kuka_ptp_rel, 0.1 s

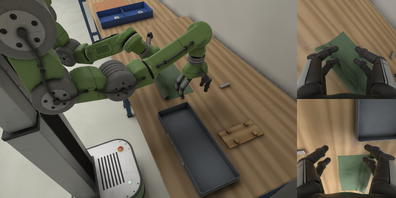R joints -10 -5 63 47 131 133 -38, 528 -120 928, 0 0 -100, -100 2 0, 90, tips 19 -53 147, 18 53 147, -18 53 147, -18 -53 146. L joints -34 -26 39 99 112 107 -46, 476 98 946, 60 27 -76, 67 -69 28, 40, tips 18 28 147, 18 -28 147, -18 -28 147, -18 28 146. Torso joints 775. Base. Camera 203 -609 1498, 18 66 -73, 94 -34 -8

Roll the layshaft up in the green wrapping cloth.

R: PTP_REL {A1 0.04, A2 -0.07, A3 0.06, A4 0.03, A5 -0.02, A6 0.03, A7 -0.06}
R: GRIP(90.1)
L: PTP_REL {A1 -1.29, A2 -0.88, A3 -0.99, A4 0.71, A5 -0.36, A6 -3.04, A7 0.91}
L: GRIP(40.3)
